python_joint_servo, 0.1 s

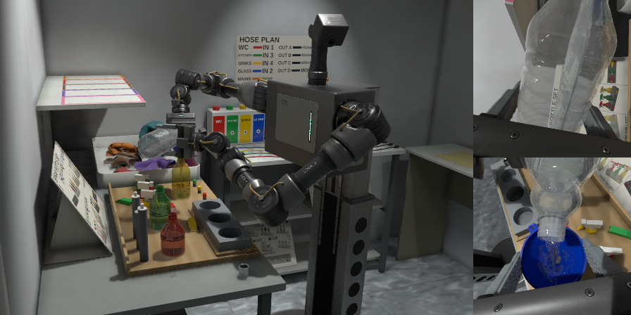R joints 98 92 -85 132 -61 23 -104, 382 -372 237, 28 58 -77, 90 -43 0, 84. L joints 48 -11 -76 100 32 -50 -72, 517 -257 295, 73 -68 -1, 4 5 -100, 79. Torso joints 740. Base. Camera 1110 1188 695, -51 -81 -29, -85 53 2
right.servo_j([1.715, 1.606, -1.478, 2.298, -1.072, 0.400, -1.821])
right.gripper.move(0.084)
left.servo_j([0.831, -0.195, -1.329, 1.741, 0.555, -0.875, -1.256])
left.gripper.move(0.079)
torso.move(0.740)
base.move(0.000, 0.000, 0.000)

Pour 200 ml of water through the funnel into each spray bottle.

right.servo_j([1.716, 1.607, -1.477, 2.300, -1.072, 0.400, -1.820])
right.gripper.move(0.081)
left.servo_j([0.835, -0.196, -1.333, 1.745, 0.562, -0.880, -1.267])
left.gripper.move(0.071)
